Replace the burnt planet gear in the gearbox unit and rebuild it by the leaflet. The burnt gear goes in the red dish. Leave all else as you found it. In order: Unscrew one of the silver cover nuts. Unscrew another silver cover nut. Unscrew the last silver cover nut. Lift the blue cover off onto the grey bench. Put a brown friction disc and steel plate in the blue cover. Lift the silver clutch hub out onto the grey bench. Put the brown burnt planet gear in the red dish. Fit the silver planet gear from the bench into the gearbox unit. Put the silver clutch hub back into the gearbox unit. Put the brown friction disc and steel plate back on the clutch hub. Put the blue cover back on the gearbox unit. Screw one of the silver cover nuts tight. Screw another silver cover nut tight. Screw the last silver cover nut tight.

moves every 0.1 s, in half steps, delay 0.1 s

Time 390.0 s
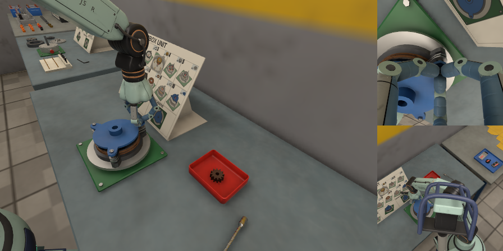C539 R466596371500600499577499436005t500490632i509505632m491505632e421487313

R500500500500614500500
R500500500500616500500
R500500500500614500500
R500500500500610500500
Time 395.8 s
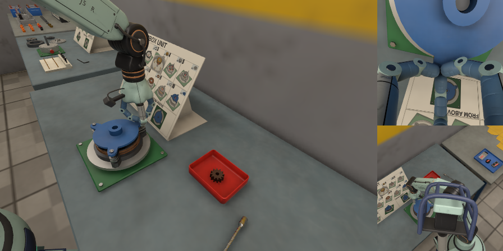C539 R466596371500600500472500596005t500490632i510504632m491506632e421487312

R502500500500612500500
R500500500500612500500i493498495
R500500500500614500500
R502500500500614500500
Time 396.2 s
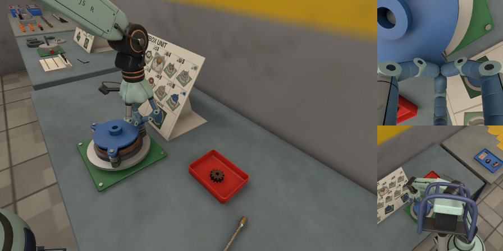C539 R466596371501600500554500584005t500490632i510504632m491506632e421487312

R502502500500616500500
R502502500502616500500
R502502500502612500500
R502502500500614500500
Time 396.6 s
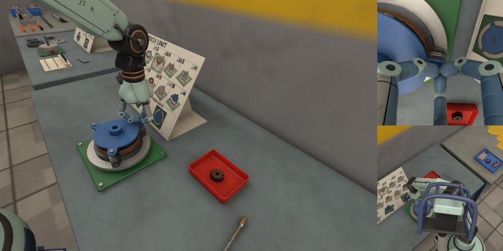C539 R466596371501600500599499514005t500490632i510504632m491506632e421487312

R502502500500614500500
R500502500500616500500
R500502500500614500500
R502502500500614500500
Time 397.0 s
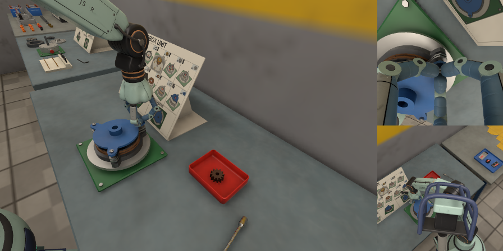C539 R466596371500600500575500434005t500490632i510504632m491505632e421487312

R502502498500612500500
R502502498500612500500
R500502500500614500500
R500502500500608500500
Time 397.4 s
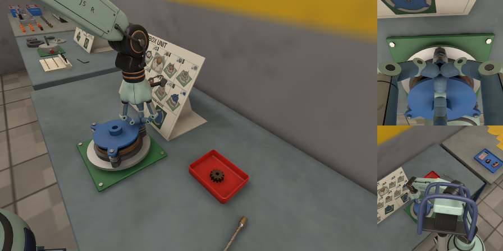C539 R466596371500600500500500400005t500490632i509504632m491505632e421487312

R500502500500566500500
R500502500500522500500
hold
hold
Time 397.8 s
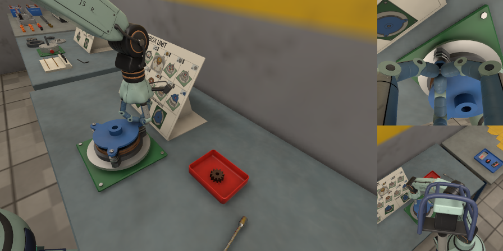C539 R466596371500600500460500408005t500490632i509504632m491505632e421487312

Ri495499497m503496497
R500502500500496500500t500501499i498500499m501499499
R500500500500490500500t500499500i501501500m499501500
R500500500500478500500t500496500i503502500m497502500
R500500500500442500500
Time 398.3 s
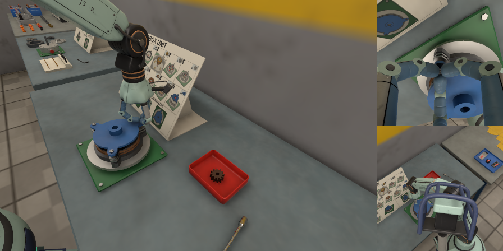C539 R466596371500600500465500406006t500489632i509505632m491506632e421487312

R500500500500406500500
R500500500500390500500i502501501m498501501
R500500500500386500500t500499501
R500500500500386500500
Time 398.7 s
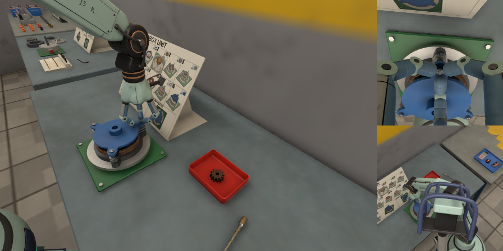C539 R466596371500600500532500405012t500486632i512507632m488507632e421487312

R500500500500384500500i500501500
R500500500500386500500
R500500500500388500500
R500500500500384500500
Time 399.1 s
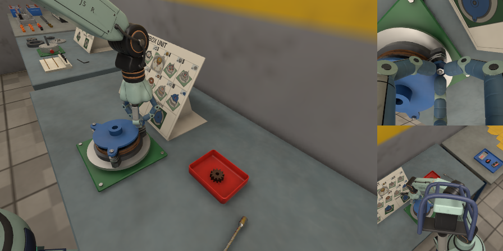C539 R466596371500600500593500464014t500485633i513507632m487508633e421487312

R500500500500388500500
R500500500500384500500
R500500500500386500500
R500500498500386500500
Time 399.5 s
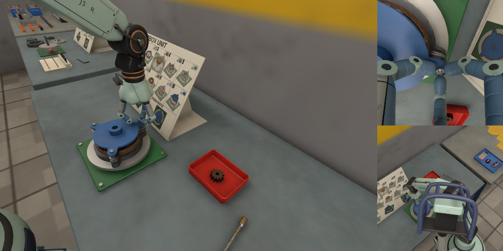C539 R466596371501600500588499547014t500485633i513508632m487508633e421487312

R502500498500384500500
R502500500500384500500
R500500502500386500500
R500500502500386500500
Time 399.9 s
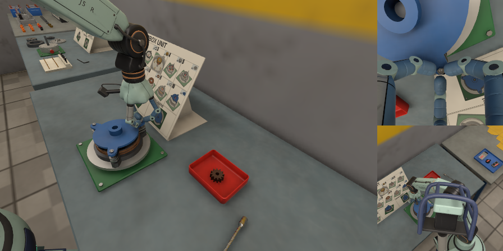C539 R466596371500600501522499598014t500485633i513508632m487508633e421487312

R500500502500388500500
R500500500500384500500
R500500500500384498500
R500500500500386498500
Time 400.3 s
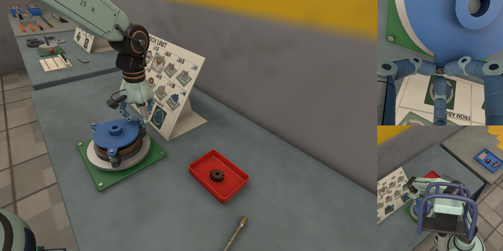C539 R466596371500600501440499580014t500485633i513508632m487508633e422487312

R500500500500386500500
R500500500500386500500
R500500500500394500500
R500498500500434500500
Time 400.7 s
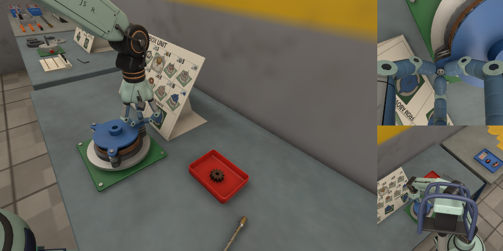C539 R466596371500600501400499507014t500485633i513508632m487508633e422487312

R500500500500478500500
R500500500
hold
Rt500505500i496497500m504497500
R500500498
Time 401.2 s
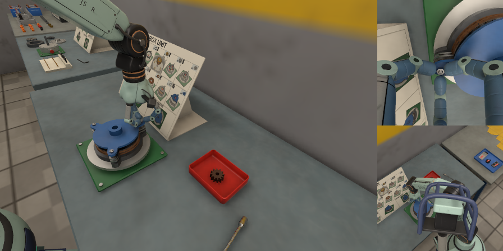C539 R466596371499600500401499488014t500485633i513508632m487508633e422487312

R500502498500504500500t500505500m504497500
R498502498500516500500t500505500i496498500m505497500
R498502498500530500500t500500499i496498500m501500500
R500502498500560500500t500503497i496498497m504498496
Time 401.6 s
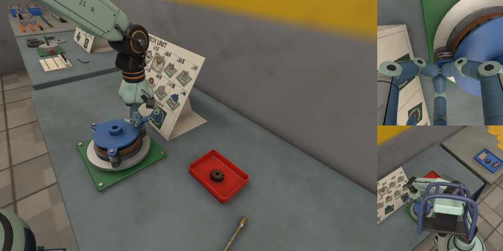C539 R466596371499600501400500493005t500490633i509505633m490505633e421487312

R500504498498590500500t500504496i496498496m505497495
R500504500498604500500
R500502502500604500500t500504498i496497496m507496496
R500502502500604500500i495496496m507496496
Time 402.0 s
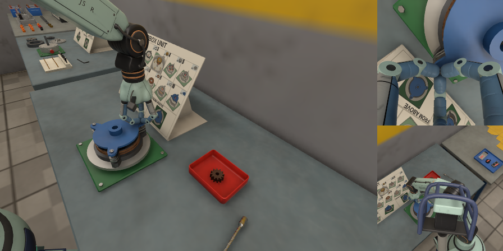C539 R466596371500600500413500550005t500490632i508505632m490506633e421487312

R500502502500604500500t500505497i494496495m507495495
R500502500500604500500i493496495m508495495
R500504500500604500500t500506497i492495494m509495494
R502502500500604500500
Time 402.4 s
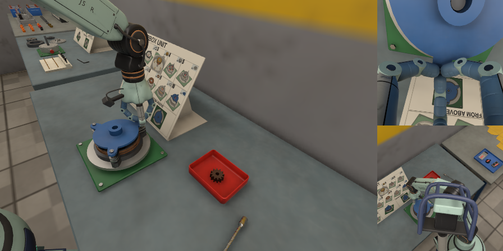C539 R466596371500600500475500597005t500490632i509505632m490506633e421487312

R502502500500604500500t500507496i491494493m510494493
R502502500500604500500i490494492m511493492
R502502500500606500500t500508495i489493491m511493491
R502502500502604500500
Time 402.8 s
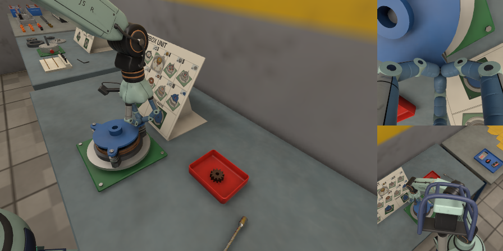C539 R466596371501600500551500586005t500490632i509505632m491506633e421487312

R500502498502606500500t500509494i488493490m512492490
R502502498500604500500i487492489m513492489
R502502498500604502500
R502502498500604500500t500510493i486492488m514491488
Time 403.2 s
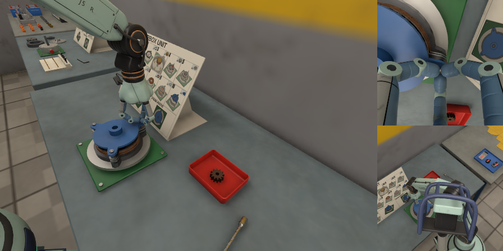C539 R466596371501600500597499525005t500490632i509505632m491506633e421487312

R500502498500604500500i485491487m515491487
R500502498500604500500t500511492i485491486m515490486
R500502498500604500500i484490486m516490486
R500502498500604500500t500512491i483490485m517490485
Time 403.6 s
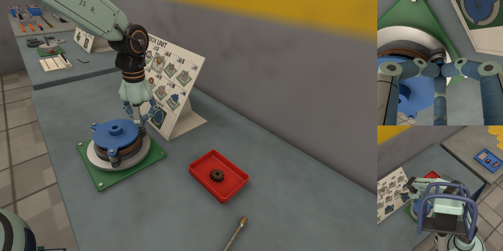C539 R466596371500600500586500449004t500490632i509505632m491506633e421487312

R499502496500606500500
R499502496500604500500t500513490i482489483m518489483
R499502496500604500500
R500502498500604500500t500514490i481489482m519488482
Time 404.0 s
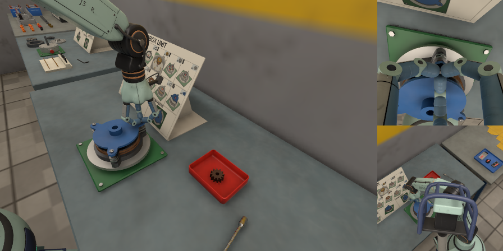C539 R466596371500600500525500403004t500490632i509505633m491505633e421487312

R500502498500598500500
R500500498498562500500t500515489i480488481m520488481
R500502498498522500500
hold
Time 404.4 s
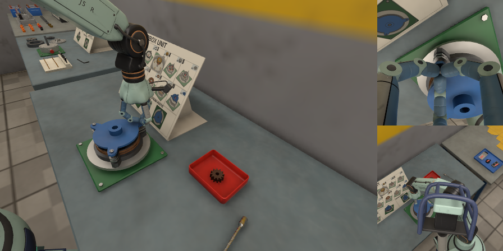C539 R466596371500600500461500408004t500490633i509505633m491505633e421487312

hold
R500500500500500500500
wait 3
R500500498500498500500t500513491i483490483m518489484
R498502498500494500500t500506496i492495494m508495494
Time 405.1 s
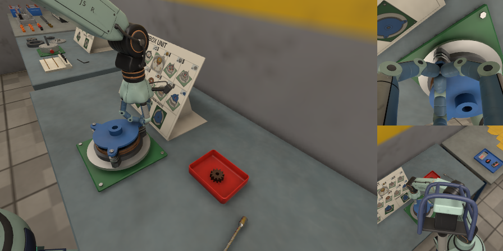C539 R466596371500600500459500409004t500490633i509505633m491505633e421487312

R498502500500490500500t500499500i501500500m499500500
R498502500500480500500t500497500i502502500m498502500
R500502500500446500500t500495500i504503500m495503500
R500500500500412500500m496503500
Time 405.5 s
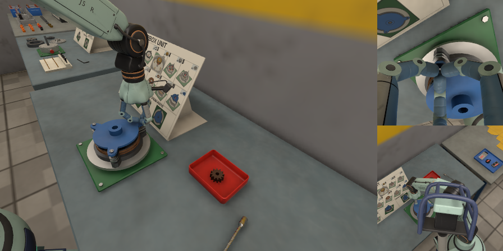C539 R466596371500600500472500404007t500489633i509505633m490506633e421487312

R500500498500398500500i503502500
R500500498500392500500m499500500
R500500500500394500500i501500500
R500500502500392500500
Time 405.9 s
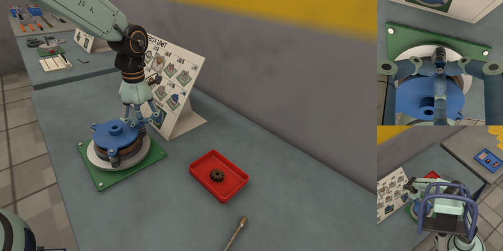C539 R466596371500600500547500411014t500485633i513508633m487508633e421487312

R500502500500392500500
R500500500500394500500
R500500500500394500500
R500500500500398500500
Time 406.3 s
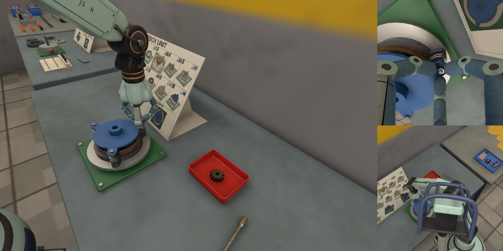C539 R466596371501600500596500473014t500485633i513507633m486507633e421487312

R500500500500438500500
R500500500500480500500
hold
hold
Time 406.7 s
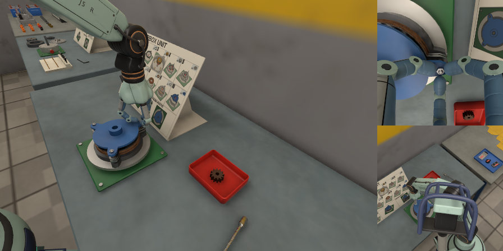C539 R466596371501600500599499511014t500485633i513507633m486507633e421487312

R502498500t500505500i496497500m505498500
R502498500498504500500
R500498500500516500500t500505500i495497500m505498500
R498500500500530500500t500505500i495498500m505497500
R500500500500560500500t500500499i499500500m505497500
